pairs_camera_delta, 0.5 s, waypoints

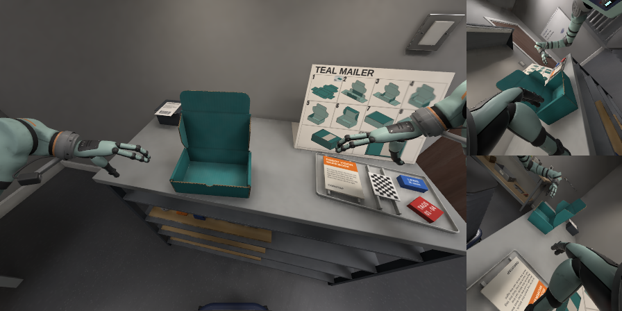R 354 8 415, 0 70 71, -94 -24 24, 81, tips 13 -30 90, 18 111 90, 3 110 92. L -280 30 424, 36 57 73, -89 44 9, 81, tips 13 10 103, 18 -90 104, 3 -90 105. Base. Head 0 31. Camera 1269, 0 -70 -71

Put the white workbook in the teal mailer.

R: position x=+1 y=+5 z=+15 grip=-1 thumb thumb_x=+0 thumb_y=+1 thumb_z=+1 index index_x=+0 index_y=-4 index_z=+2 middle middle_x=+0 middle_y=-2 middle_z=+1 | L: rotation rx=+0.0 ry=+0.0 rz=+0.0 thumb thumb_x=+0 thumb_y=+0 thumb_z=+0 index index_x=+0 index_y=+0 index_z=+0 middle middle_x=+0 middle_y=+0 middle_z=+0 | base forward=+0 left=+0 turn_left=+0.0 | head pan=-0.1 tilt=+0.0
